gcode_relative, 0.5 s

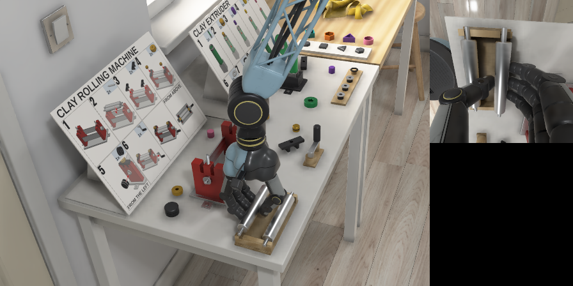R 711 -25 42, 1 0 -100, 91 -42 1, 18, tips 0 -22 175, 30 20 178, 0 20 178, -30 20 178. Base. Camera 702 918 917, 7 -80 -59, -100 -2 -9

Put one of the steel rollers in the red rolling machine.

G91 G1 X-0.1 Y-0.2 Z11.3 A0.0 B0.0 C0.0 S3.7
